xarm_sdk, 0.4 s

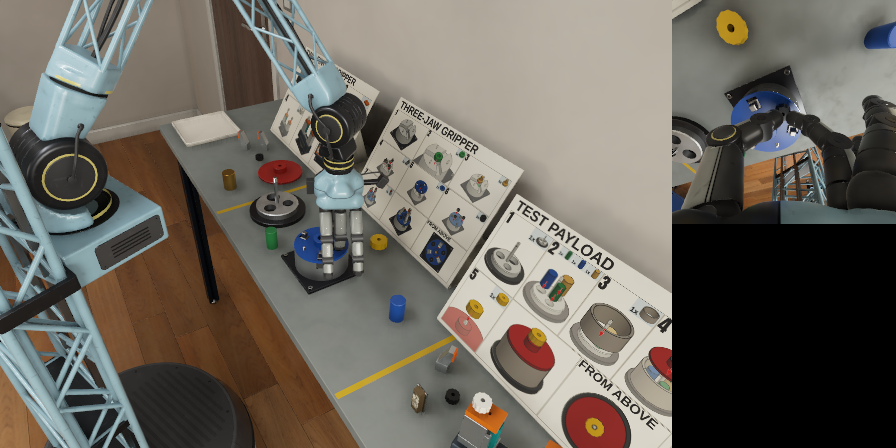R 422 -371 104, 0 0 -100, -72 -69 0, 2, tips 0 -13 173, 30 107 170, 0 13 176, -30 113 167. Camera -239 -891 784, 62 49 -61, 63 -78 0
arm.set_servo_cartesian([422.4, -371.3, 103.7, 179.8, -0.1, -46.2])
arm.set_gripper_position(13)
arm.move_thumb(0.0, -13.1, 173.0)
arm.move_index(30.3, 107.3, 169.9)
arm.move_middle(0.0, 12.6, 176.4)
arm.move_ring(-30.3, 112.6, 166.7)

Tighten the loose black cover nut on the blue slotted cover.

arm.set_servo_cartesian([423.0, -369.1, 99.5, 179.5, -0.2, -93.9])
arm.set_gripper_position(0)
arm.move_thumb(0.0, -7.6, 171.1)
arm.move_index(30.3, 99.1, 174.2)
arm.move_middle(0.0, -3.3, 169.8)
arm.move_ring(-30.3, 105.3, 171.6)
